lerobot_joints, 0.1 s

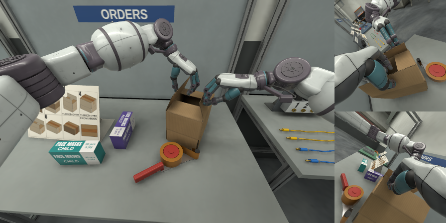R joints 102 69 -67 113 128 -42 -46, 672 -168 275, 16 48 -86, 27 82 50, 0, tips 20 59 150, 28 68 155, 6 60 153. L joints 122 21 -82 73 119 -78 -57, 784 -76 271, 0 0 -100, 30 95 0, 39, tips 20 -27 154, 30 -86 154, 6 -87 154. Torso joints 386. Base. Head 0 38. Camera 238 0 569, 79 0 -62, 0 -100 0
{"right_j1.pos": 101.6, "right_j2.pos": 68.7, "right_j3.pos": -66.6, "right_j4.pos": 112.9, "right_j5.pos": 128.1, "right_j6.pos": -41.8, "right_j7.pos": -46.3, "right_grip.pos": 0, "right_thumb_x.pos": 19.5, "right_thumb_y.pos": 58.6, "right_thumb_z.pos": 150.4, "right_index_x.pos": 27.5, "right_index_y.pos": 68.0, "right_index_z.pos": 155.0, "right_middle_x.pos": 6.1, "right_middle_y.pos": 60.3, "right_middle_z.pos": 152.8, "left_j1.pos": 122.4, "left_j2.pos": 20.8, "left_j3.pos": -81.6, "left_j4.pos": 72.7, "left_j5.pos": 119.1, "left_j6.pos": -77.9, "left_j7.pos": -56.8, "left_grip.pos": 32, "left_thumb_x.pos": 20.4, "left_thumb_y.pos": -27.5, "left_thumb_z.pos": 154.1, "left_index_x.pos": 29.6, "left_index_y.pos": -86.4, "left_index_z.pos": 154.4, "left_middle_x.pos": 6.1, "left_middle_y.pos": -86.5, "left_middle_z.pos": 154.1, "t1.pos": 386.3, "forward.pos": 0.0, "left.pos": 0.0, "turn_left.pos": 0.0, "pan.pos": -0.1, "tilt.pos": 38.0}

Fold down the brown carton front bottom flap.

{"right_j1.pos": 102.1, "right_j2.pos": 67.7, "right_j3.pos": -67.1, "right_j4.pos": 112.8, "right_j5.pos": 126.5, "right_j6.pos": -41.3, "right_j7.pos": -44.8, "right_grip.pos": 0, "right_thumb_x.pos": 25.0, "right_thumb_y.pos": 79.7, "right_thumb_z.pos": 140.5, "right_index_x.pos": 29.0, "right_index_y.pos": 47.2, "right_index_z.pos": 146.0, "right_middle_x.pos": 6.6, "right_middle_y.pos": 54.7, "right_middle_z.pos": 149.1, "left_j1.pos": 122.3, "left_j2.pos": 20.6, "left_j3.pos": -81.5, "left_j4.pos": 73.2, "left_j5.pos": 119.1, "left_j6.pos": -77.5, "left_j7.pos": -56.1, "left_grip.pos": 23, "left_thumb_x.pos": 24.9, "left_thumb_y.pos": -40.2, "left_thumb_z.pos": 152.0, "left_index_x.pos": 29.4, "left_index_y.pos": -86.7, "left_index_z.pos": 154.7, "left_middle_x.pos": 6.1, "left_middle_y.pos": -86.7, "left_middle_z.pos": 154.2, "t1.pos": 386.2, "forward.pos": -0.1, "left.pos": 0.1, "turn_left.pos": 0.0, "pan.pos": 0.0, "tilt.pos": 38.0}
